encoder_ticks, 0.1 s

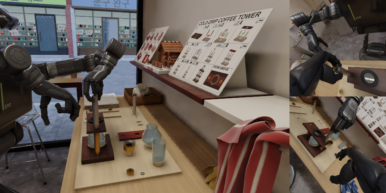R joints 138 68 -110 136 95 -62 35, 362 -181 1033, 0 1 -100, 82 57 0, 63, tips 15 8 125, 24 85 126, 6 86 126, -10 40 66, -22 39 59. L joints 104 17 -77 76 129 -91 -64, 434 -14 1056, 0 0 -100, 64 77 0, 18, tips 14 -29 125, 24 -62 125, 6 -62 125, -10 -42 56, -22 -41 51. Torso joints 235. Base. Camera 642 -770 1281, 0 96 -27, 100 1 2
3624,2824,801,3593,3131,1343,2450,63,15,8,125,24,85,126,6,86,126,-10,40,66,-22,39,59,3233,2243,1168,2916,3516,1010,1322,18,14,-29,125,24,-62,125,6,-62,125,-10,-42,56,-22,-41,51,235,0,0,2048

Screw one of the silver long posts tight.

3625,2824,802,3595,3132,1342,2451,63,15,7,125,24,86,126,6,86,126,-10,40,66,-21,39,58,3224,2172,1186,2820,3524,871,1151,3,14,-41,122,23,-55,123,6,-56,123,-10,-43,56,-21,-41,51,235,0,0,2048
